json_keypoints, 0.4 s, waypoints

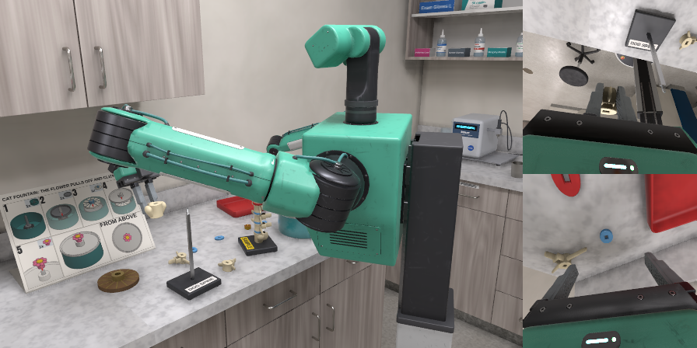R 595 -763 85, 37 -36 -86, 74 68 3, 110. L 573 127 273, -42 18 -89, -39 -92 0, 22. Base. Camera -117 1036 679, 36 -89 -28, -93 -37 -3
{"right": {"points": [550.5, -719.9, 187.6, 547.3, -807.2, 82.7, 642.8, -719.2, 87.1]}, "left": {"points": [624.0, 106.2, 379.4, 565.1, 108.3, 272.8, 581.4, 146.6, 272.7]}, "base": [0.0, 0.0, 0.000]}

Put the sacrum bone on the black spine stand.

{"right": {"points": [561.4, -725.8, 182.8, 560.7, -820.1, 84.2, 655.5, -731.2, 84.1]}, "left": {"points": [624.1, 106.1, 379.7, 566.7, 111.8, 273.1, 579.9, 142.9, 273.0]}, "base": [0.2, 0.2, 0.000]}
